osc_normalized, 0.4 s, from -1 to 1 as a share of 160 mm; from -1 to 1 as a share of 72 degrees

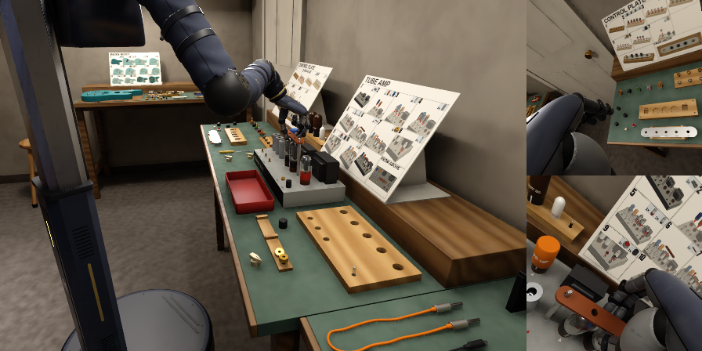R 485 -287 165, 0 1 -100, 86 -52 0, 21, tips 15 28 124, 24 64 125, 6 64 125, -10 43 55, -22 42 51. L 459 330 454, 0 0 -100, -100 0 0, 96, tips 15 12 123, 21 -106 124, 4 -106 125, -13 -107 122, -28 -104 102. Base. Camera -291 -955 450, 64 66 -38, 72 -69 0

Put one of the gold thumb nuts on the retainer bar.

[0.000, 0.000, 0.000, 0.000, 0.000, 0.000, 0.36, 0.000, -0.017, 0.000, 0.001, 0.022, 0.000, 0.000, 0.027, 0.001, 0.001, -0.010, 0.034, -0.003, -0.007, 0.026, 0.000, 0.000, 0.000, 0.000, 0.000, 0.000, -1.00, 0.000, 0.000, 0.000, 0.000, 0.000, 0.000, 0.000, 0.000, 0.000, 0.000, 0.000, 0.000, 0.000, 0.000, 0.000, 0.000, 0.000, 0.000]
